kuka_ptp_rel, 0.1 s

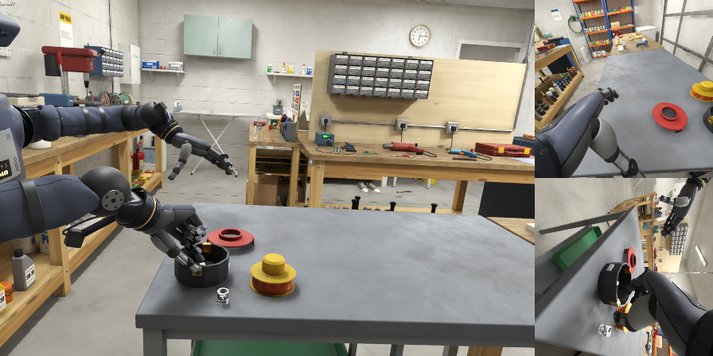R joints 57 77 -56 110 92 -42 -65, 561 -324 54, 64 -13 -76, 21 98 0, 14, tips 15 26 125, 15 67 125, 6 43 74, -10 40 66, -21 39 60. L joints 92 37 -83 111 53 -65 97, 578 20 129, 14 -48 -87, -99 -11 -10, 96, tips 15 31 112, 21 -124 112, 4 -125 113, -13 -124 109, -29 -120 89. Torso joints 607. Camera 550 -947 371, 20 95 -24, 98 -20 6

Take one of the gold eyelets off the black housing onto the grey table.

R: PTP_REL {A1 -0.41, A2 -0.01, A3 -0.20, A4 -0.07, A5 -0.13, A6 0.53, A7 -0.19}
R: GRIP(13.8)
